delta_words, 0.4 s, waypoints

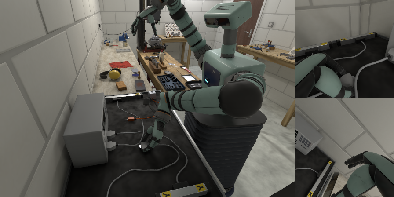R -12 103 751, 0 100 0, -100 0 -9, 81, tips 13 -10 103, 18 89 104, 3 89 105. L -12 453 405, -62 78 -13, -21 0 98, 16, tips 12 -18 105, 12 -57 106, 6 -37 55. Base. Camera 468, 0 51 86, 100 -1 0

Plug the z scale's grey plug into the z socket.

R right 0 L right 13 up 13 tipaway 0 close 15t502479494i503522493m500499498
